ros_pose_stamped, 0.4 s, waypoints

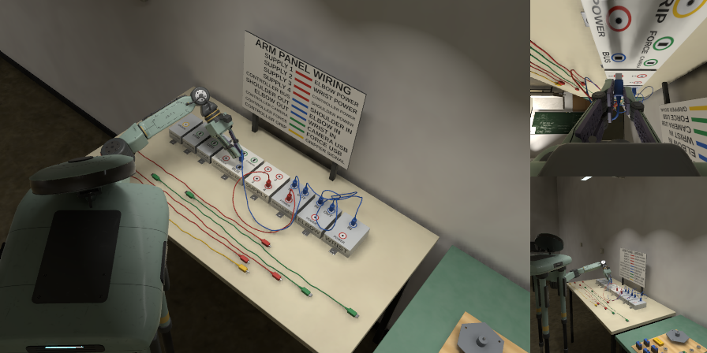R 667 -391 123, -51 -56 -65, 74 -67 0, 15. Base. Camera -764 -346 1586, 66 -7 -74, -5 -100 6
pose: {position: {x: 0.6666, y: -0.3912, z: 0.1233}, orientation: {x: 0.830, y: 0.365, z: -0.384, w: 0.171}}
gripper: {position: 0.0150}
base: {forward: 0.0000, left: 0.0000, turn_left: 0.000}

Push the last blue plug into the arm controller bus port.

pose: {position: {x: 0.6700, y: -0.3865, z: 0.1100}, orientation: {x: 0.830, y: 0.365, z: -0.385, w: 0.170}}
gripper: {position: 0.0003}
base: {forward: -0.0001, left: -0.0002, turn_left: 0.000}
